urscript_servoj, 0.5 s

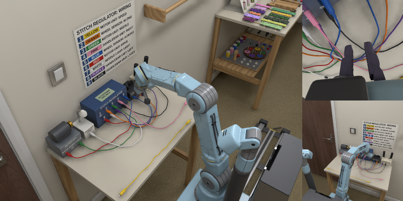R joints 9 14 1 90 -22 68 -7, 572 -87 979, 30 -10 -95, -32 -95 0, 20. Torso joints 310. Base. Camera -134 749 1939, 44 -59 -67, -80 -59 -1
servoj([0.1617, 0.2467, 0.0161, 1.5788, -0.3897, 1.1787, -0.1154])
rq_move(186)
set_torso([0.310])
set_base([0.000, 0.000, 0.0000])

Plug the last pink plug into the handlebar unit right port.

servoj([0.1942, 0.1582, -0.0872, 1.7195, -0.4355, 1.1418, 0.1283])
set_base([0.000, 0.000, 0.0002])
